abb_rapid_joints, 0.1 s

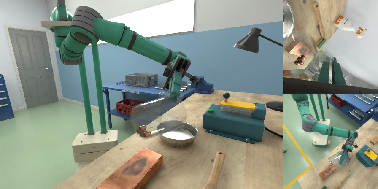R joints -22 104 -117 83 -131 109 9, 674 447 199, 88 -38 -30, 42 28 87, 9. Camera 1049 304 302, -96 13 -24, 14 99 -3
MoveAbsJ [-21.6,103.9,-116.8,83.3,-131.5,108.8,9.2], vmax, fine, tool0;
g_MoveTo 9.1;

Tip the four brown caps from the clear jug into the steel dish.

MoveAbsJ [-25.4,103.5,-120.1,80.6,-132.7,111.2,6.5], vmax, fine, tool0;
g_MoveTo 0.0;
